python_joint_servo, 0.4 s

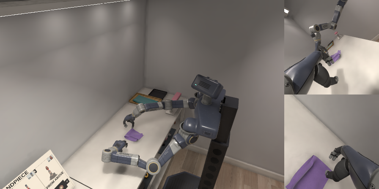R joints -1 69 -65 64 33 -81 51, 609 47 83, -5 -2 -100, 100 7 -6, 42, tips 15 19 124, 24 75 125, 6 75 125, -10 40 66, -21 39 60. L joints 50 60 -47 45 105 -106 -100, 519 304 86, 9 -47 -88, 5 88 -46, 44, tips 15 -17 124, 24 -76 125, 6 -76 126, -10 -40 66, -21 -39 60. Torso joints 523. Base. Camera -29 1184 1179, 36 -78 -51, -90 -43 2
right.servo_j([-0.010, 1.210, -1.135, 1.109, 0.570, -1.411, 0.899])
right.gripper.move(0.042)
right.move_thumb(0.015, 0.019, 0.124)
right.move_index(0.024, 0.075, 0.125)
right.move_middle(0.006, 0.075, 0.125)
right.move_ring(-0.010, 0.040, 0.066)
right.move_little(-0.021, 0.039, 0.060)
left.servo_j([0.878, 1.051, -0.819, 0.789, 1.824, -1.855, -1.741])
left.gripper.move(0.044)
left.move_thumb(0.015, -0.017, 0.124)
left.move_index(0.024, -0.076, 0.125)
left.move_middle(0.006, -0.076, 0.126)
left.move_ring(-0.010, -0.040, 0.066)
left.move_little(-0.021, -0.039, 0.060)
torso.move(0.523)
base.move(0.000, 0.000, 0.000)

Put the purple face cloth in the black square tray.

right.servo_j([-0.073, 1.187, -1.122, 1.034, 0.521, -1.433, 1.044])
right.move_thumb(0.015, 0.018, 0.124)
right.move_index(0.023, 0.075, 0.125)
